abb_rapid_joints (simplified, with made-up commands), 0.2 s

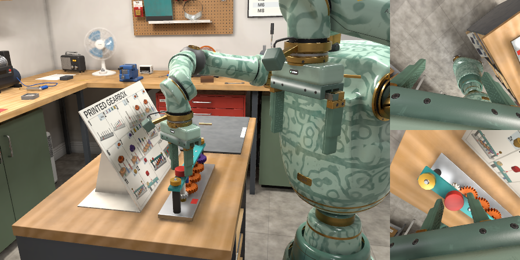R joints 113 15 -104 79 135 -98 79, 541 -53 108, 0 0 -100, 22 -98 0, 47. L joints 135 50 -101 90 164 -135 92, 485 305 295, 0 0 -100, 0 -100 0, 110. Torso joints 287. Base. Camera 894 716 490, -43 -84 -31, -88 47 -3
T_ROB_R: MoveAbsJ [112.8,14.7,-104.4,79.3,134.9,-98.2,79.5], v10, fine, tool0;
T_ROB_R: g_MoveTo 46.6;
T_ROB_L: MoveAbsJ [135.4,50.3,-101.3,90.1,163.7,-135.4,91.6], v10, fine, tool0;
T_ROB_L: g_MoveTo 110.0;
Set_torso [286.9];
Set_base [0.0,0.0,0.0];

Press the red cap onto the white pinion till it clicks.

T_ROB_R: MoveAbsJ [112.6,14.7,-104.4,79.5,134.6,-98.0,79.6], v20, fine, tool0;
T_ROB_R: g_MoveTo 49.7;
Set_base [0.0,-0.1,0.0];
